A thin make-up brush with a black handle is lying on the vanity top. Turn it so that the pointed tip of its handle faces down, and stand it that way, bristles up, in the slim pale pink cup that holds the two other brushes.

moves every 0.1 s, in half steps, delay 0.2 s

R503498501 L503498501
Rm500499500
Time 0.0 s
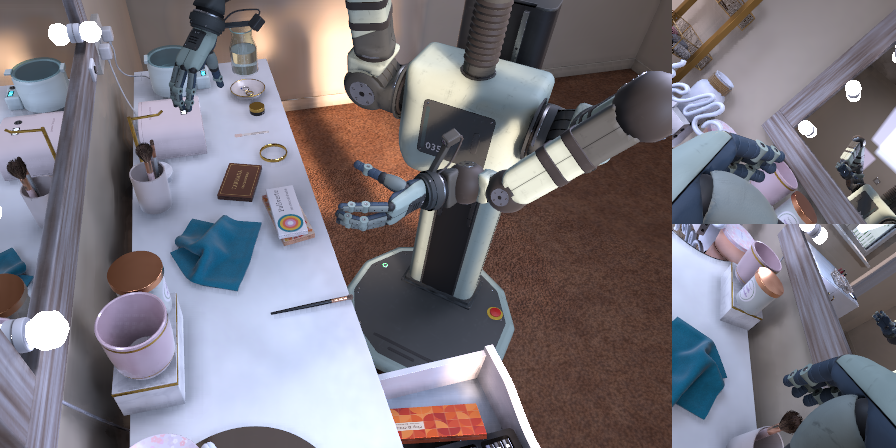C545 R438632470501600500450501413081t513490603i518589604m503589605r489590602e511568492 L507629401404484524525491596080t513510603i518411604m503411605r489410602e604589398

Ri498500500m500484499r500491501
Ri496500500m500463488r500464495
Ri496500500m501453468r502447473
Ri497500500m502465463r502457456
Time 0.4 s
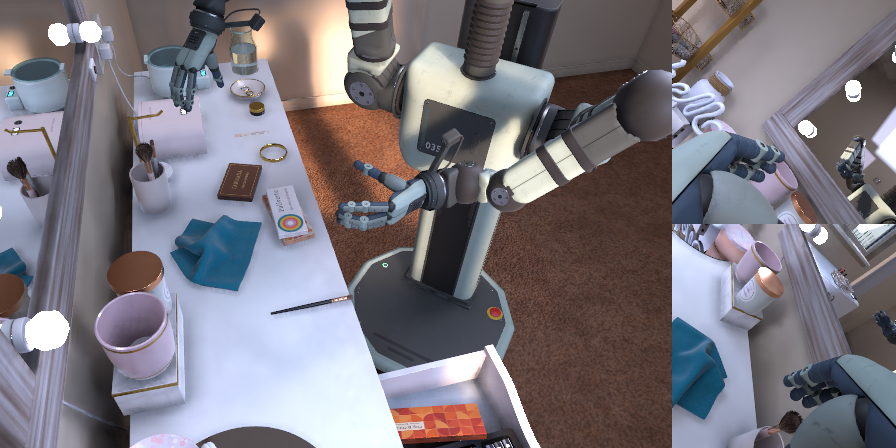C545 R438632470501600501450501413081t513490603i517589604m503579605r489584603e511568492 L507629401404484524525491596080t513510603i518411604m503411605r489410602e604589398

Rr502481464
Rr501496481
Rm500499495
Rm500500496r500500495
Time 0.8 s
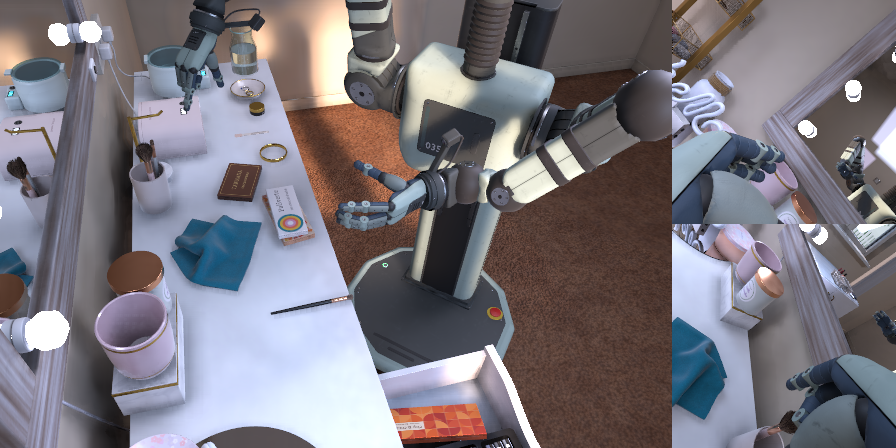C545 R438632470501600501450501413061t513490603i513589604m505537567r491534562e511568492 L507629401404484524525491596080t513510603i518411604m503411605r489410602e604589398

R505508490499498503500t500503501i500497501 L505502492499498498500
R511522472500492504500t500507501i500493501e494508461 L511506479499494494500
R520538450501486506500t500509499i500491498e492518427 L518508461497488488500
R529548430500482507500t500510494i500490493e499524416 L527510445497484483500
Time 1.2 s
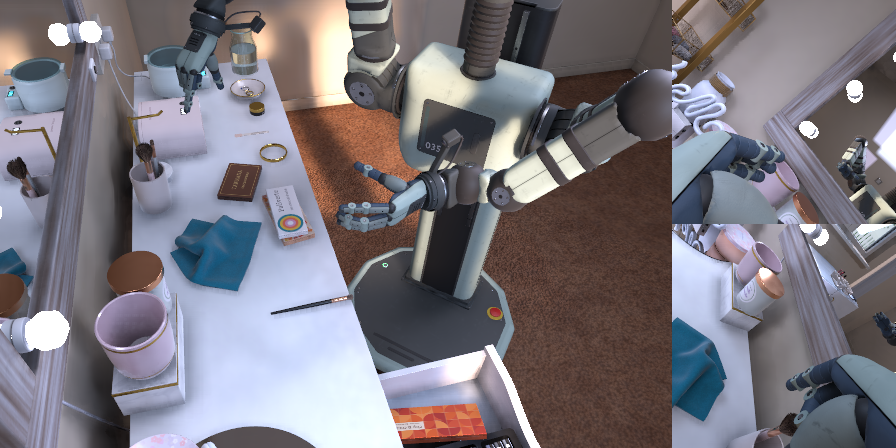C545 R438635468500600500452500412056t513492604i513585605m505536563r491534556e511568489 L508630399404486522524491597080t513510603i518411604m503411605r489410602e605588399

R542556417499478510500t500511489i500491489e514526425 L536512433496482479500
R559560409497476511500t500511488i500491489e528526431 L546514426497478476500
R569560407499474513500t500510491i500491493e540522440 L552514425499476475500
R574558411500474512500t501510496i501490497e546520453 L555514426499476475500
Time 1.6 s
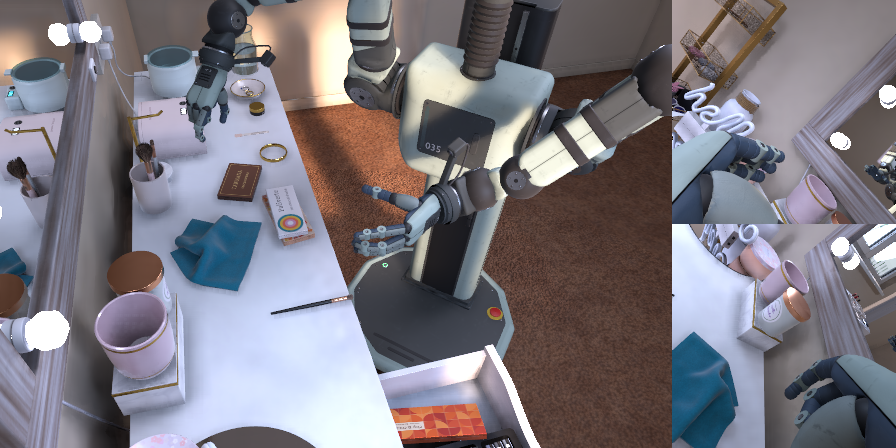C545 R444645453494600500464498407037t513505597i513573596m505536563r491534555e511572476 L513632388401498512512491599080t513510603i518411604m503411605r489410602e610582404

R570552423499476510500t501510498i501490499e542512473 L559514425500476474500
R543530456t501504500i501495500e524504492 L563514430501478476500
Rt500501500i500496500 L549510450500482481500
Ri500498500 L522504479
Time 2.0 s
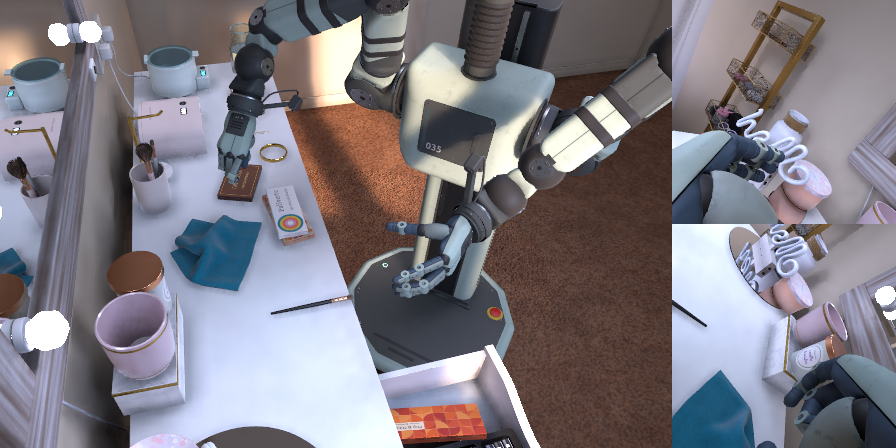C545 R458656436487599499481496402019t514517591i514561591m505536563r491534555e520576466 L524636371401516495494491599080t513510603i518411604m503411605r489410602e616577411

R499500503500500500500t500501500
Rt500503500
Rt500504499i501495499m500500499r500500499 L501500502
Rt500501500i500499500r501500500
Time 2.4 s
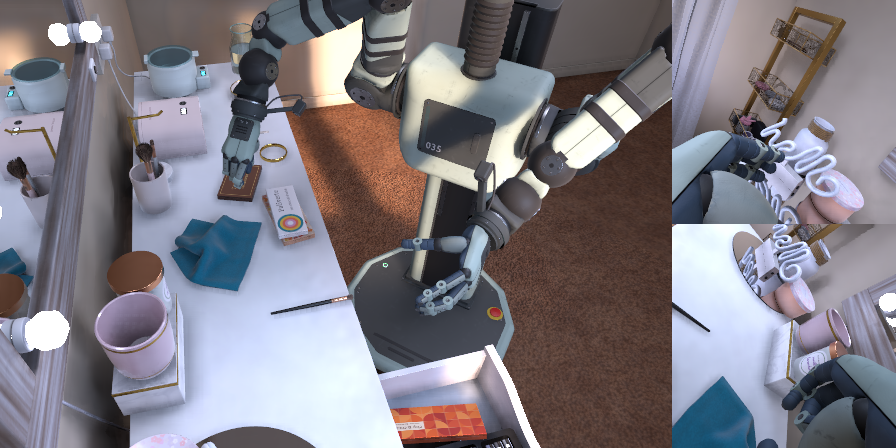C545 R459657436487599498481496402017t514518591i514558591m505536563r491534555e521576467 L529637366403522490488492599080t513510603i518411604m503411605r489410602e618576413

R500498504t500502499i500498499r500501500
R500496504t500501500i499502500r500500501
Rt501500500
R502498503
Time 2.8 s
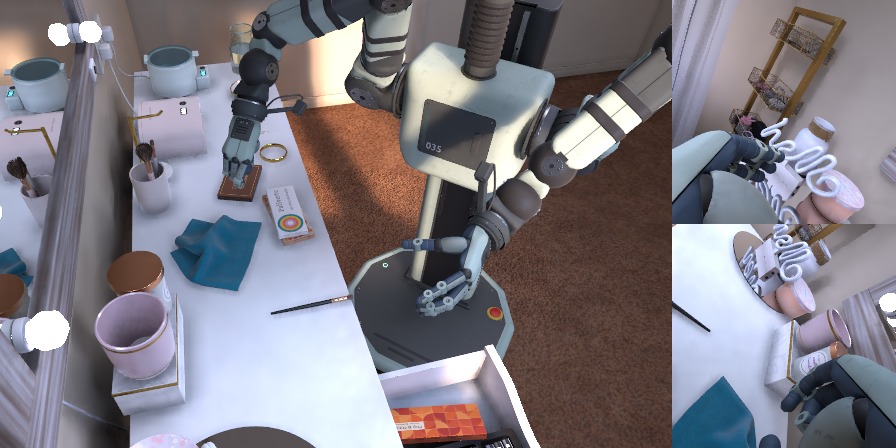C545 R459657436487599498481496402013t514521590i514556591m505536562r492534555e521576466 L529637366403522490488492599080t513510603i518411604m503411605r489410602e618576413

Rt500499500
hold
R501502497500498500500 L503498501502500499500
R502518480499492503500 L513500490501496494500
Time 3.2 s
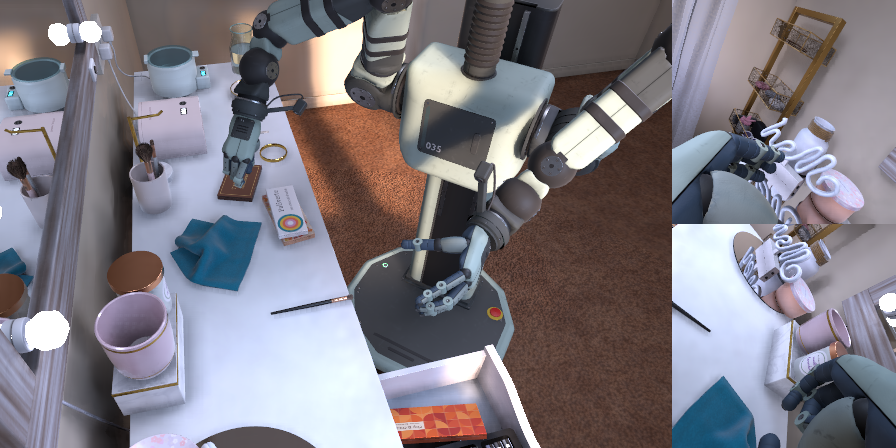C545 R459657436487599498481496402014t514521590i514558591m505536562r492534556e522576467 L529637366403522490488492599080t513510603i518411604m503411605r489410602e618576413

R506536461500486507500 L526502477501492490500
R517552440501480509500e483514477 L538506467503488486500
R532560430499476510500e482506490 L550508459504484483500
R551558430497474511500e487502499 L557508460504484483500
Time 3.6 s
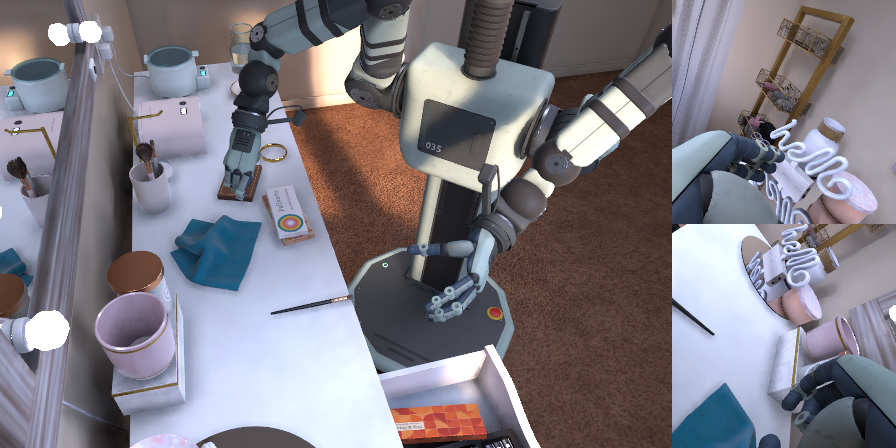C545 R460662430484599498488496401014t514520590i514558591m505536562r492534556e520578464 L532638363404526487484491598080t513510603i518411604m503411605r489410602e619576414

R562554437499474513500e494502499 L559508463503484482500
R572550441500474512500e497500499 L560508465503484482500
R579548446500474512500e495502496 L561508466506484482500
R582546451500474512500e494504494 L563508468507484484500
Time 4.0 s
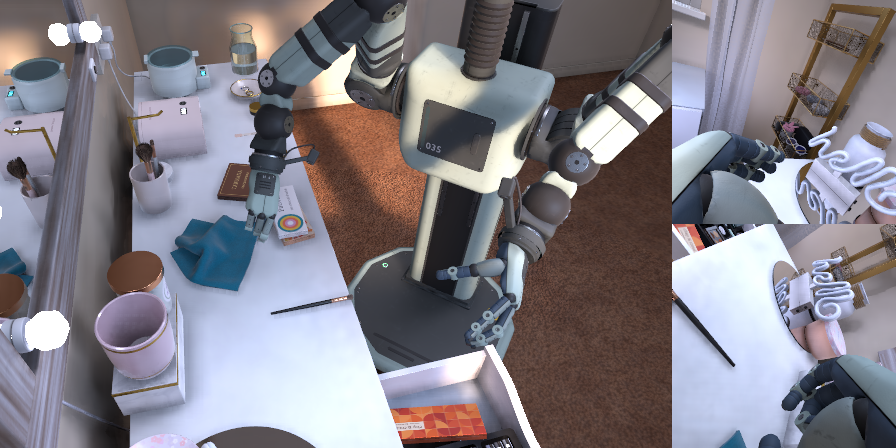C545 R470674416477597494507495400014t514520590i514558591m505536562r492534556e517579463 L544640354411538477472491596080t513510603i518411604m503411605r489410602e623575417

R587546458499476510500e492506491 L565506471506484482500e520500506
R588546464499486506500e493510485 L561504476505486485500e542516488
R585548470499494503500e494516480 L554504480504486488500e559528473
R572546479e491520478 L544504484504488488500e553532472
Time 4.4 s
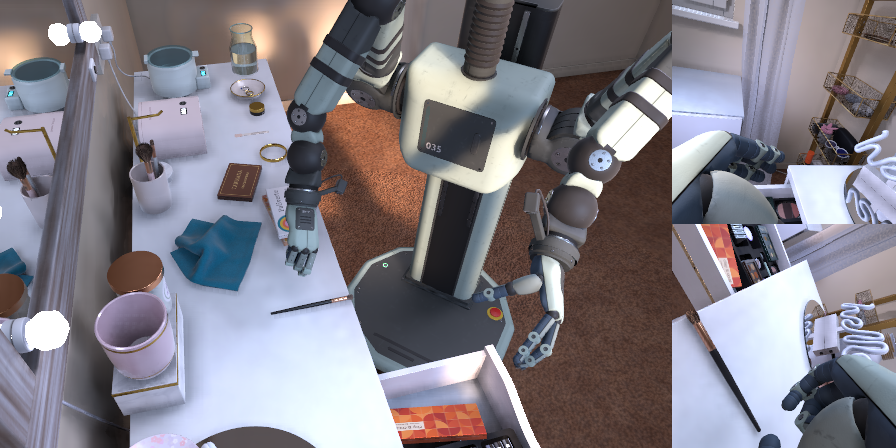C545 R490685405471595489525496403014t514520590i514558591m505536562r492534556e516580461 L559643346420551468459492591080t513510603i518411604m503411605r489410602e630575419

R558544487e484522475 L536504489504492491500e538526478
R537536496e477520479 L525500494503494493500e525518487
R522526501e476516484 L515500498e514512492
R509514504e485510491 L506498501501498497500e506506494
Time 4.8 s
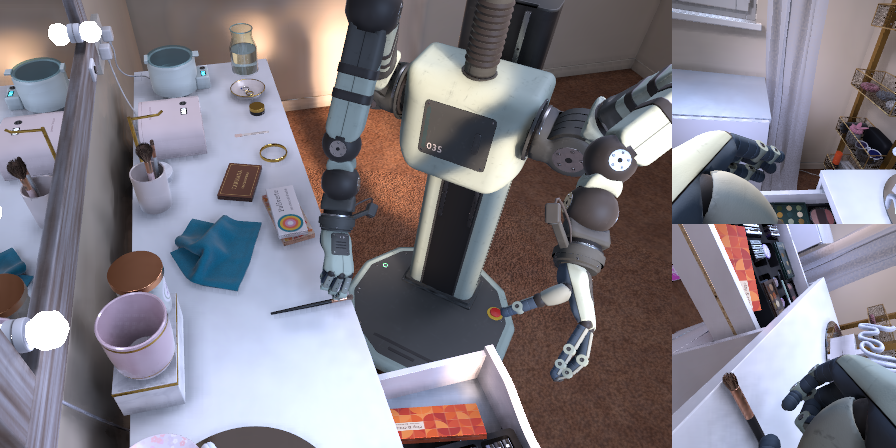C545 R502693401471595489526497403014t514520590i514558591m505536562r492534556e515583458 L566644343425556465453492588080t513510603i518411604m503411605r489410602e638580415

hold
L499498503
hold
hold
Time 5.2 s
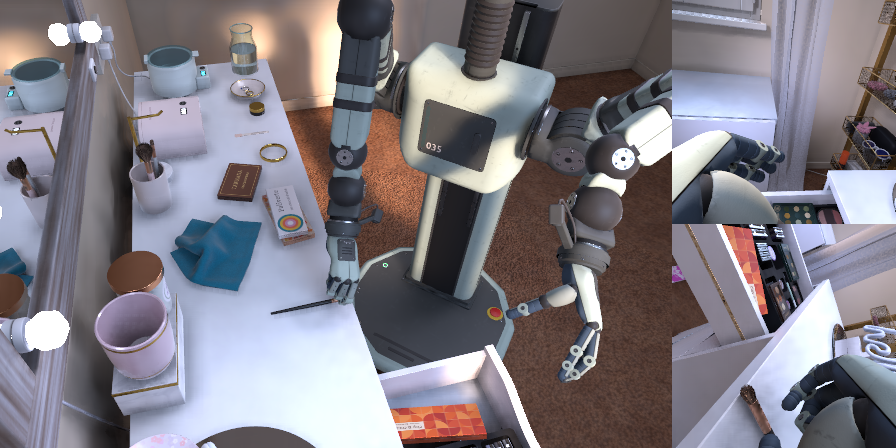C545 R503696401471595489526496403014t514520590i514558591m505536562r492534556e512585456 L568644342427558465452492587080t513510603i518411604m503411605r489410602e640581414

hold
R497500502 L498496504
L499496506
hold
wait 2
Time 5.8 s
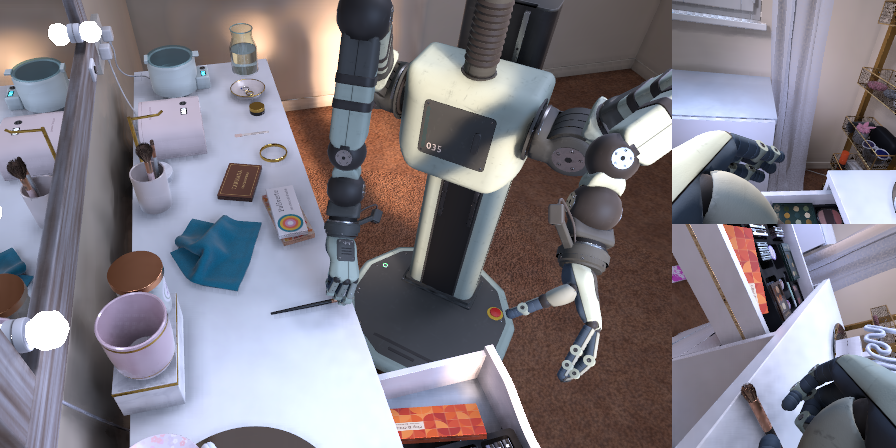C545 R503696401471595489526496403014t514520590i514558591m505536562r492534556e511585455 L568644343427558465452492587080t513510603i518411604m503411605r489410602e640581414

R502500503
R507502503e492504498
R508504502e485506498
R507506503e483508496
R504508502e489508493
R504510502500502500500e495510492
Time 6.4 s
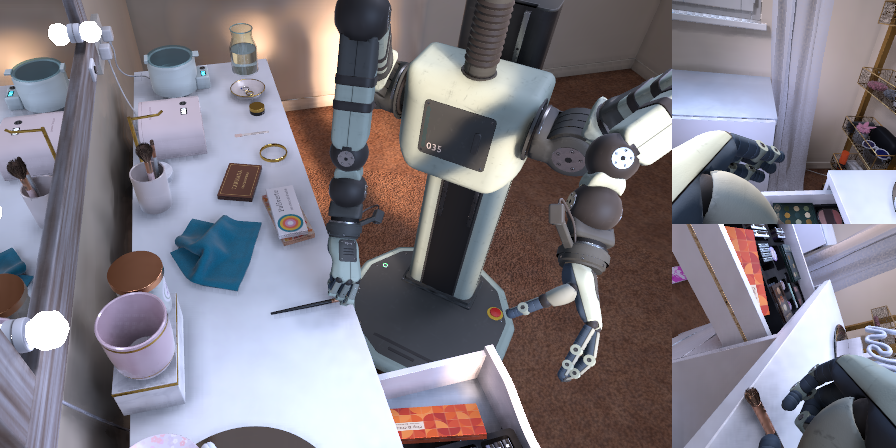C545 R504697401471595489526497403014t514520590i514558591m505536562r492534556e510585455 L568644343426558465452492587080t513510603i518411604m503411605r489410602e640581414

R504510502e498510489
R501510502e499510491
R499510503e498510489
R499510503
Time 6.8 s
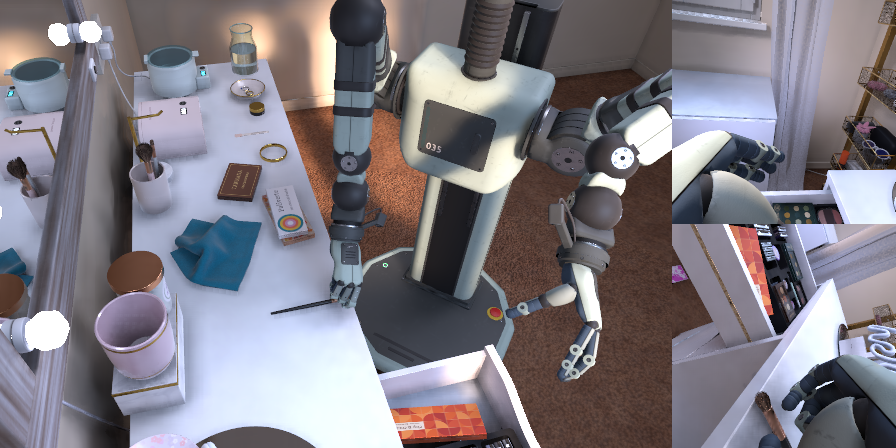C545 R505699401471595489525497403014t514520590i514558591m505536562r492534556e509587454 L568644343427558465452492587080t513510603i518411604m503411605r489410602e640581414

R499510503
R499510503
R499498503
Ri500500501
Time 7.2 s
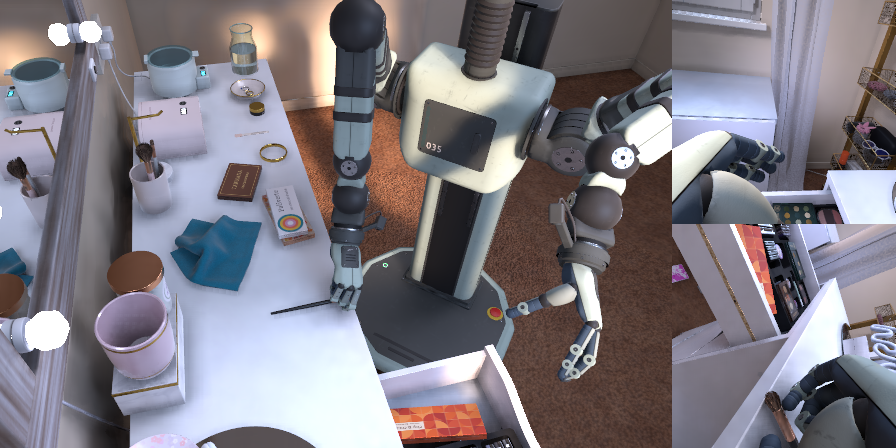C545 R505701401471595489525496403014t514521589i514558591m505536562r492534556e509588452 L568644343426558464452492587080t513510603i518411604m503411605r489410602e640581414

Rt501500501 L498498501
hold
hold
hold
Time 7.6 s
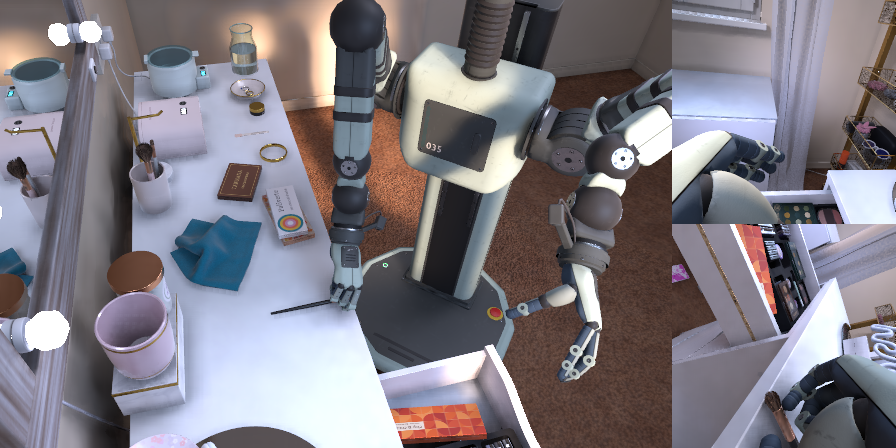C545 R505701401471595489525497403014t514521590i514558592m505536562r492534556e509588453 L568644343427558465452492587080t513510603i518411604m503411605r489410602e640581414

Rt500503500i500497500
Rt501505500i501495500
Ri501495500
R498502501i500495500
Ri500495500
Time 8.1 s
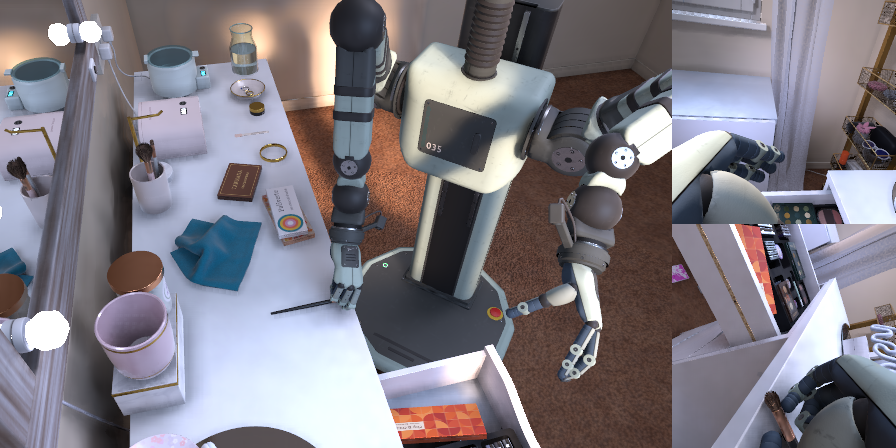C545 R505700401471595489525497403009t514524590i515555592m505536562r492534556e509588453 L568644343427558465452492587080t513510603i518411604m503411605r489410602e640581414

R499500503t500501500i501495500
Rt500502500i501495500
R499502503t500503500i501495500
Rt500503500i500495500
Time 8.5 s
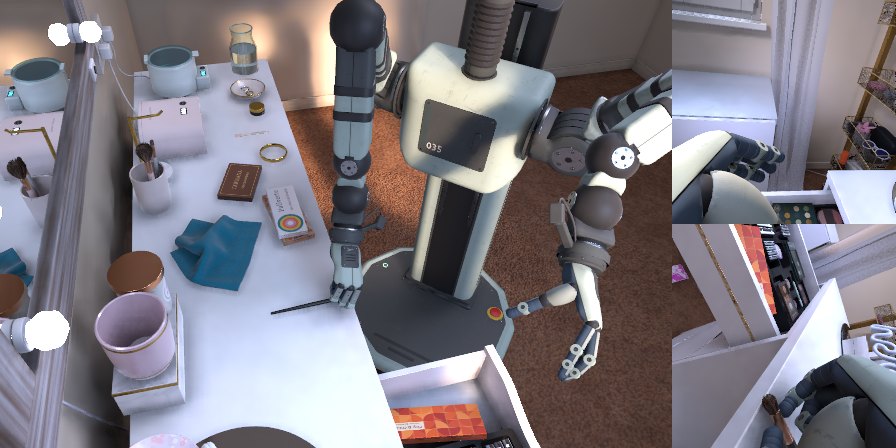C545 R505700401471595489525496403004t515526590i515549592m505536562r492534556e509588453 L568644343426558465452492587080t513510603i518411604m503411605r489410602e640581414

Rt500503500i500496500
Rt500500499i500499500
Rt500502498i500498498m500500499r500500498
Rt501503498i501497498m500500497
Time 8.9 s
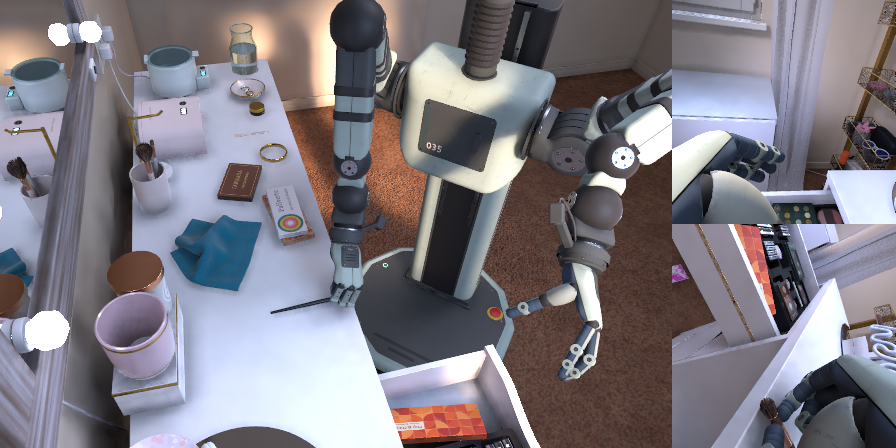C545 R505700401471595489525496403000t515528591i516546592m505536562r492534556e509588453 L568644343426558465452492587080t513510603i518411604m503411605r489410602e640581414

R499496503t501504499i501496499r500500497
R499488503m500500497
R494478499t500503500i500497499m500500497r500500498
R486468490t500502500i500498499r500500498
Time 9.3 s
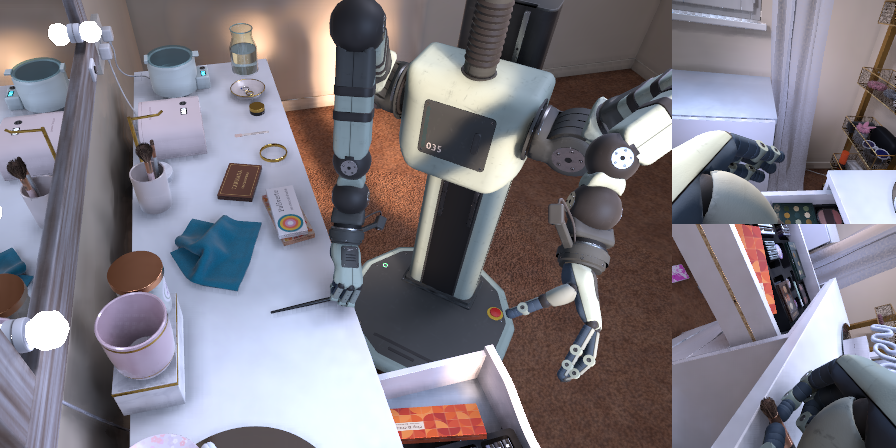C545 R505700401471595489525497403000t515529590i516545592m505536559r492534553e509587453 L568644343427558465452492587080t513510603i518411604m503411605r489410602e640581415

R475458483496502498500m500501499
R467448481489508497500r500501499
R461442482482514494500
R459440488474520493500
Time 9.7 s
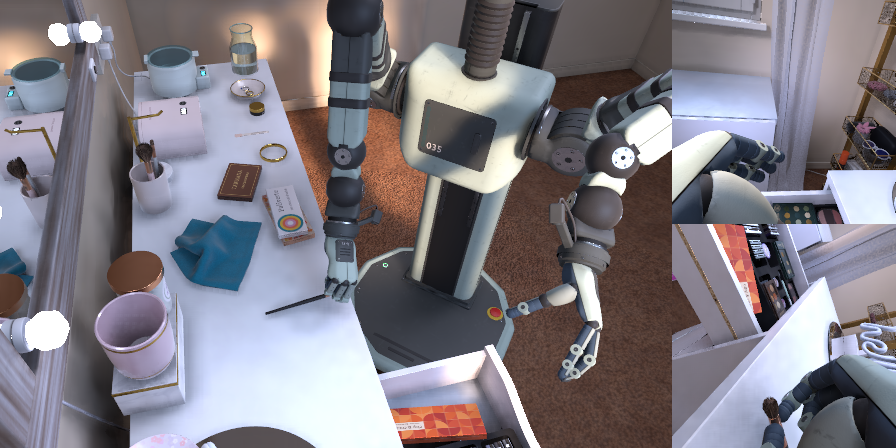C545 R502693399472595488524495403000t515528591i516545592m505537557r492534551e507584457 L568644343426558465452492587080t513510603i518411604m503411605r489410602e640581415

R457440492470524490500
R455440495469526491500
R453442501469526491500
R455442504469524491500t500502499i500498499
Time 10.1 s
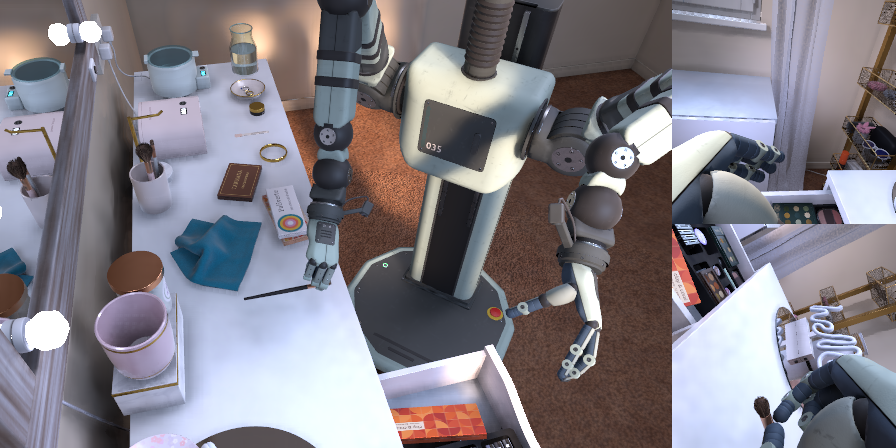C545 R493681395474593475508476403000t515530590i516544591m505537557r492535551e503580464 L568644343426558465452492587080t513510603i518411604m503411605r489410602e640581414

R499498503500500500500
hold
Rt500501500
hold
